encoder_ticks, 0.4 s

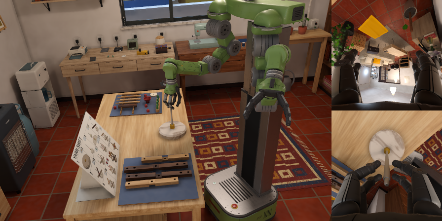R joints -8 -36 87 60 125 141 -70, 441 -142 201, 1 -1 -100, -92 -40 0, 25, tips 19 -20 146, 18 20 146, -18 20 147, -18 -20 146. L joints 57 1 58 102 128 154 19, 394 576 469, 54 47 -70, -65 76 0, 126, tips 18 74 147, 18 -74 147, -18 -74 147, -18 74 147. Torso joints 830. Base. Camera 1060 1239 1032, -33 -80 -50, -91 42 -7
1960,1634,3039,2726,3473,3652,1246,25,19,-20,146,18,20,146,-18,20,147,-18,-20,146,2692,2057,2713,3205,3499,3801,2267,126,18,74,147,18,-74,147,-18,-74,147,-18,74,147,830,0,0,2048

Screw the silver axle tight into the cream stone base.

1980,1596,3049,2755,3473,3655,642,25,19,-21,146,18,21,147,-18,20,147,-18,-19,146,2692,2057,2714,3204,3498,3802,2267,126,18,74,147,18,-74,147,-18,-74,147,-18,74,147,830,0,0,2048
